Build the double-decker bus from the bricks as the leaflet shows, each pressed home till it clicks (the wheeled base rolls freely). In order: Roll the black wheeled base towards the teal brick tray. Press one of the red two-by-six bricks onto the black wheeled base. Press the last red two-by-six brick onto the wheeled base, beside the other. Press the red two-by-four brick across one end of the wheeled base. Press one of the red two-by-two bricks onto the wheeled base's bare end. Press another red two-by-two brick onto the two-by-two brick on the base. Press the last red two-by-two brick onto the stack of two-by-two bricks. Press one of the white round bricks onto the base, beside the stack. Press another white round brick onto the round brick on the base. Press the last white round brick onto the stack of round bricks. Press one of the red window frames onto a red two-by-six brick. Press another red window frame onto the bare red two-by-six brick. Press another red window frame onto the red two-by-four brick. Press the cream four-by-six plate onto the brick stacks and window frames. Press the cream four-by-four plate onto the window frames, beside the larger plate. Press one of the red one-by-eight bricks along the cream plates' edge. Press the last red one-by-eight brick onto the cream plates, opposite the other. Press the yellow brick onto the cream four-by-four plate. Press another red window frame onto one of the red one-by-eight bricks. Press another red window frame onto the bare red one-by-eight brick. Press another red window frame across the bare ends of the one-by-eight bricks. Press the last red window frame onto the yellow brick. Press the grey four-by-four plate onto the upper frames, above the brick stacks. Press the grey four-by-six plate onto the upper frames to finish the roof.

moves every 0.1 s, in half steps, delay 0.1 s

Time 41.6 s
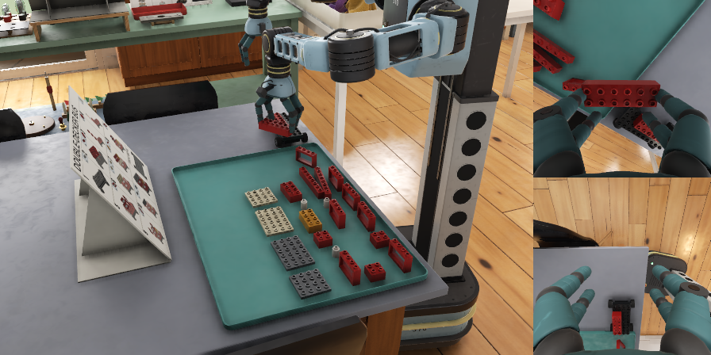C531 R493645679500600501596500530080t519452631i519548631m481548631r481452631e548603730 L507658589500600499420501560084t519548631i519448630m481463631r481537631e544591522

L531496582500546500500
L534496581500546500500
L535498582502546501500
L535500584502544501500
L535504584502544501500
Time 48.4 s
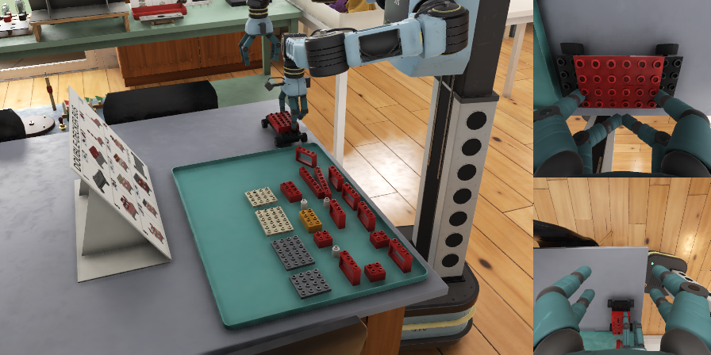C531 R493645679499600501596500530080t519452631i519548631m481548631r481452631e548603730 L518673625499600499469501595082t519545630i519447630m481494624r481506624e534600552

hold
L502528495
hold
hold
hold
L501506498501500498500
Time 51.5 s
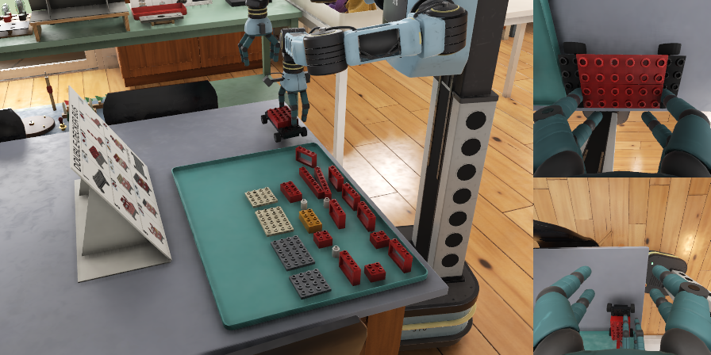C531 R493645679500600501596500530080t519452631i519548631m481548631r481452631e548603730 L518667622500600499469501595092t518554631i519445631m481461631r481539631e534598550

L500454388501498498500t500495501i500508501m500501500r500499500
L499478377t500486501i500521501m500515499r500485499
L499492372t500476500i500537499m500530495r500470495
L498500368498496499500t500468498i500549494m500538489r500461489
L499502366t500472499i500544496m500524493r500476493
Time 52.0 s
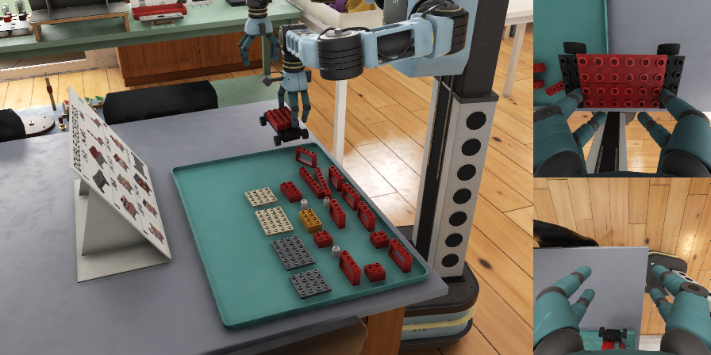C531 R493645679500600501596500530080t519452631i519548631m481548631r481452631e548603730 L517660600501600500468500595091t518553631i519445630m481476629r481524629e539593530

L498502363498496499500t500479500i500534499m500501500r500499500
L498502363t500484501i500526501m500483506r500517506
L497500365498496499500t500488501i500520502m500478507r500522507
L498500368t500491501i500516501m500480504r500520504
L498502368498496499500t500493501i500513502m500485502r500515502e583492432
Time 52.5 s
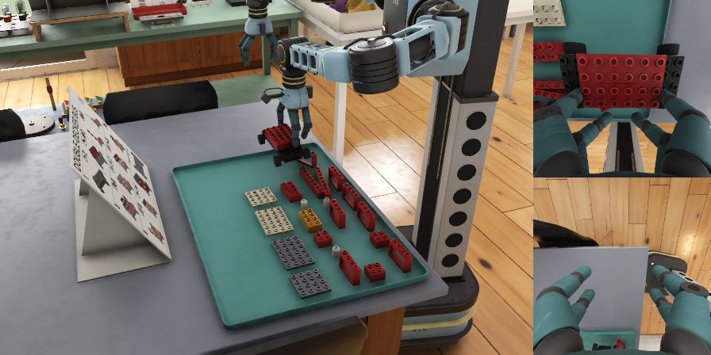C531 R493645679500600501596500530080t519452631i519548631m481548631r481452631e548603730 L516661573501600500466500594091t518553631i519445630m481476630r481524630e553592510

L498504368t500495501i500511502m500489501r500511501
L498508368500496500500i500509501m500492500r500508500
L501512371t500494501i500511501m500497500r500503500
L504520385t500489501i500517501m500506499r500494499
L505528406t500483501i500527501m500517498r500483498
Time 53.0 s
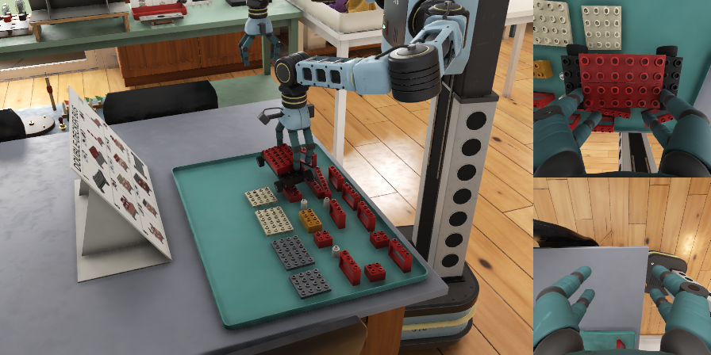C531 R493645679500600501596500530080t519452631i519548631m481548631r481452631e548603730 L516662547501600501464500593091t518553631i519446631m481462631r481537631e570591498

L506534439t500476500i500536498m500525495r500475495
L504532467t500479500i500533499m500516497r500484497
L503522488t501485501i500524501m500501500r500499500
Lt500489501i500519501m500488503r500512503
L502506501t500487500i500519500m500484503r500516503
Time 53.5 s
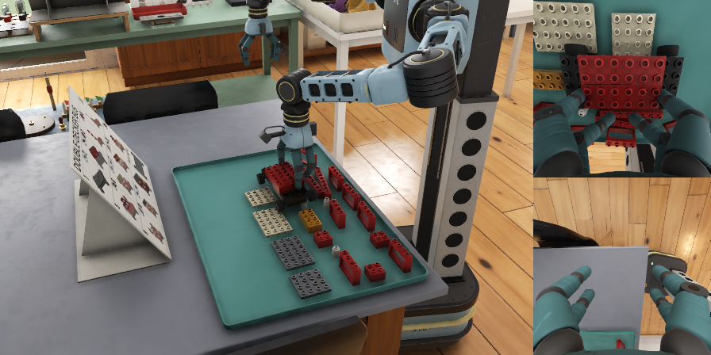C531 R493645679500600501596500530080t519452631i519548631m481548631r481452631e548603730 L516667537501600500464501593084t519549631i519449631m481481629r481519629e577593495

Lt500490500i500515500m500485502r500515502
Lt500491500i500513500m500488501r500512501
Lt500492501i500512501m500491501r500509501
L503496499t500493501i500510501m500493500r500507500
L503480499t500494501m500495500r500505500
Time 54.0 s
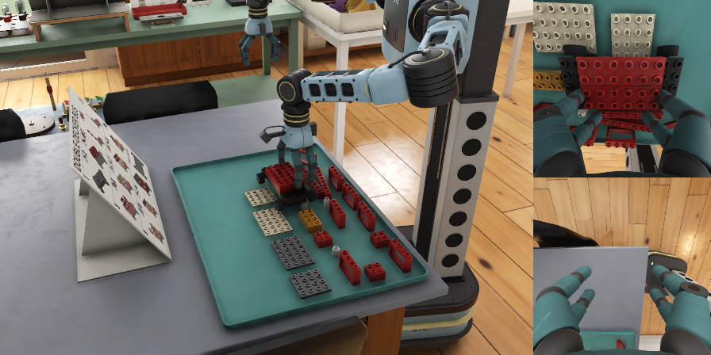C531 R493645679500600501596500530080t519452631i519548631m481548631r481452631e548603730 L516668537500600500464500593085t519549631i519448630m481462632r481537632e577593495

L502456501t500493500i500511501m500505499r500495499
L503426503t500490500i500515501m500510499r500490499
L505416518t500487500i500520500m500515498r500485498
L504424539t500489500i500517501m500508499r500491499
Re498502499 L502446564t500491501i500515501m500502500r500498500e463480514
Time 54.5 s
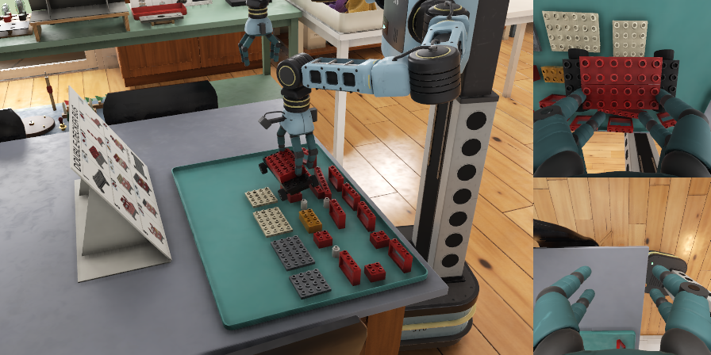C531 R493645679500600501596500530080t519452631i519548631m481548631r481452631e548603730 L517657538501600500464500593083t519548631i519448630m481470630r481529630e579591495

L500468583t500492501i500514501m500497501r500503501
L501484595t500493501i500512501m500496501r500505501
L503494600t500493500m500496500
L504498603500502500500t500494500i500511501m500497500r500503500
L506500604m500497500r500503500
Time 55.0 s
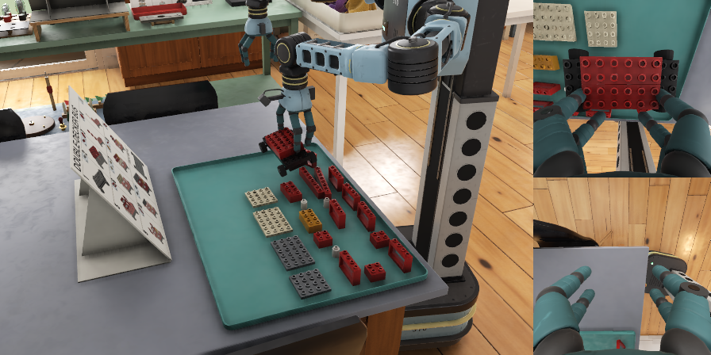C531 R493645679500600501596500530080t519452631i519548631m481548631r481452631e548603730 L516652555501600499464501593084t519549631i519448630m481468631r481532631e569588499

L507500602i500510501
L506498599
L504498598502502501500e435494556
L503498600m500499500r500501500
L503498600
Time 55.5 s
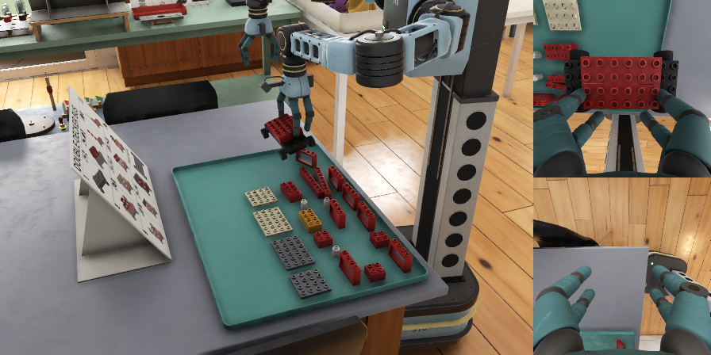C531 R493645679500600501596500530080t519452631i519548631m481548631r481452631e548603730 L517652575502600499465501594084t519549631i519448630m481466631r481534631e555588508

L502498602502502501500
L504496603500504500500
L506496604
L506498604
L507498602502502501500
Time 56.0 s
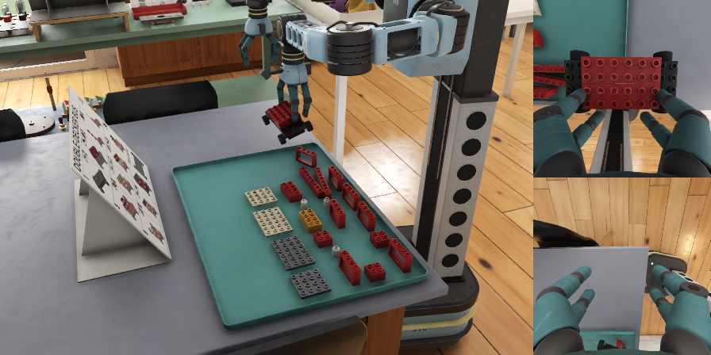C531 R493645679500600501596500530080t519452631i519548631m481548631r481452631e548603730 L517652596502600499467502594084t519549631i519448630m481466631r481534631e543588523

L507500600
L506500597
L505508595501502503500
L503522589
L503544571501502503500
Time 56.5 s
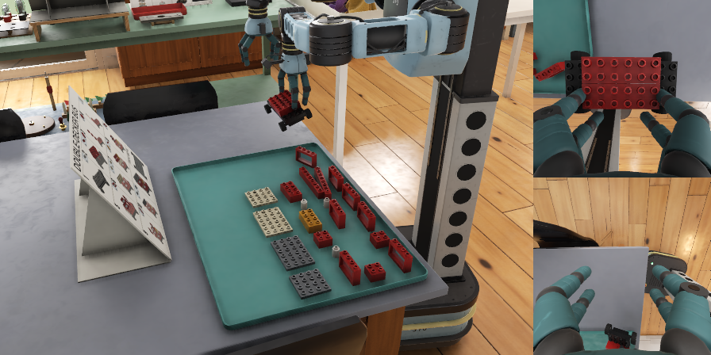C531 R493645679500600501596500530080t519452631i519548631m481548631r481452631e548603730 L518653616502600499468502595084t519549631i519448630m481466631r481534631e535589541

L503566543502502501500
L503578519
L503578503
L501566498
L503552499
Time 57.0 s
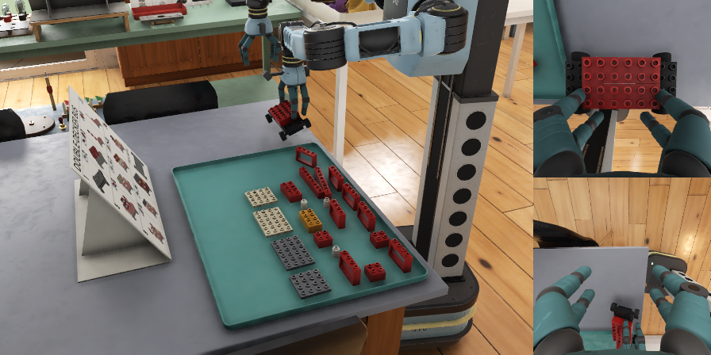C531 R493645679500600501596500530080t519452631i519548631m481548631r481452631e548603730 L518666624502600499468502595084t519549631i519448630m481466631r481534631e533595551

L503534499
hold
L502508496
hold
hold
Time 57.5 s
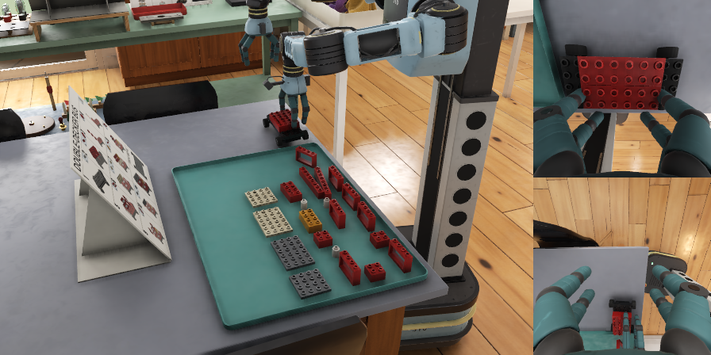C531 R493645679500600501596500529080t519452631i519548631m481548631r481452631e548603730 L518672624501600499469501595085t518549631i519448630m481466631r481534631e534599552

hold
hold
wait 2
L502502496
hold
L502504496
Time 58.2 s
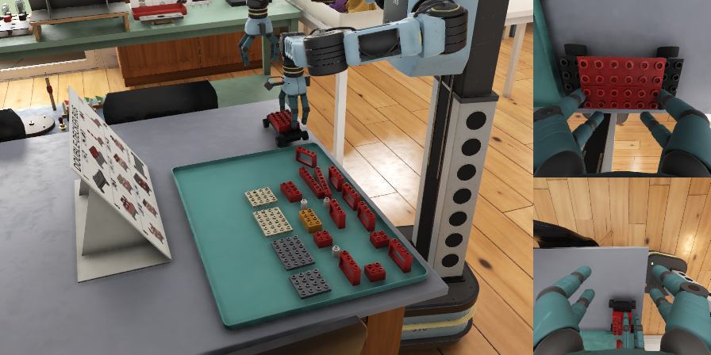C531 R493645679500600501596500530080t519452631i519548631m481548631r481452631e548603730 L518672624501600499469501595085t518549631i519448630m481466631r481534631e534599551

L503504499
L503504499
L503504499
hold
L501502498
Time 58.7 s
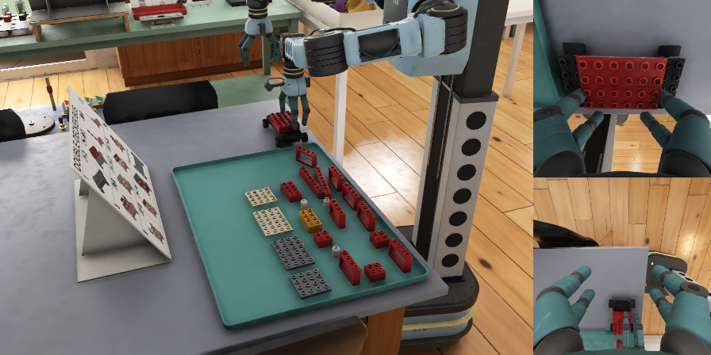C531 R493645679500600501596500530080t519452631i519548631m481548631r481452631e548603730 L518673624501600499469501595085t518549631i519448630m481466631r481534631e534599551

hold
hold
L501498498
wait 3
L503500499t500495501i500508501
Lt500498500i500503500
